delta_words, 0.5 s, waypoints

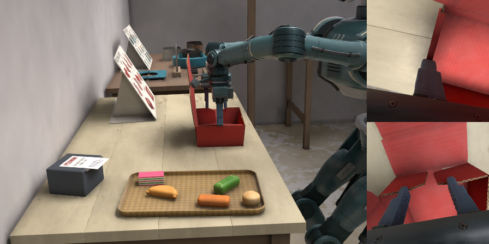R 107 453 1671, -1 100 0, 100 1 -2, 58. L 104 449 1443, -1 99 -12, 3 12 99, 0. Base. Camera 538, -1 30 96, 100 4 0

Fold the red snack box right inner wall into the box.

R right 8 up 48 away 64 tipnear 7 ccw 26 tipleft 2 close 54 L down 11 near 1 tipaway 0 B500500500
